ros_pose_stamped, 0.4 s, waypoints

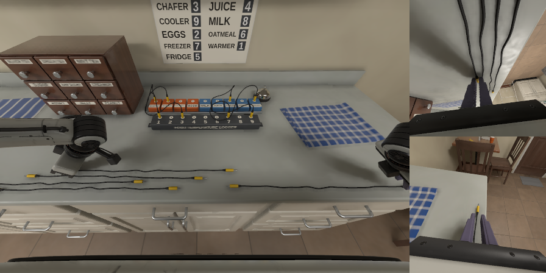R 315 -579 48, 0 -70 -71, -100 1 0, 17. L 372 452 18, -1 72 -70, -100 -1 1, 9. Base. Head 0 50. Camera 146 -1 451, 64 0 -77, 0 -100 0
right_pose: {position: {x: 0.3151, y: -0.5792, z: 0.0483}, orientation: {x: 0.651, y: -0.657, z: 0.268, w: 0.269}}
right_gripper: {position: 0.0167}
left_pose: {position: {x: 0.3718, y: 0.4519, z: 0.0185}, orientation: {x: -0.653, y: 0.650, z: 0.278, w: 0.272}}
left_gripper: {position: 0.0086}
base: {forward: 0.0000, left: 0.0000, turn_left: 0.000}
head: {pan: -0.001, tilt: 0.873}

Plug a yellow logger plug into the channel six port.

right_pose: {position: {x: 0.3158, y: -0.5787, z: 0.0487}, orientation: {x: 0.651, y: -0.657, z: 0.268, w: 0.270}}
left_pose: {position: {x: 0.3713, y: 0.4516, z: 0.0202}, orientation: {x: -0.655, y: 0.651, z: 0.271, w: 0.270}}
left_gripper: {position: 0.0000}
base: {forward: -0.0001, left: 0.0000, turn_left: 0.000}
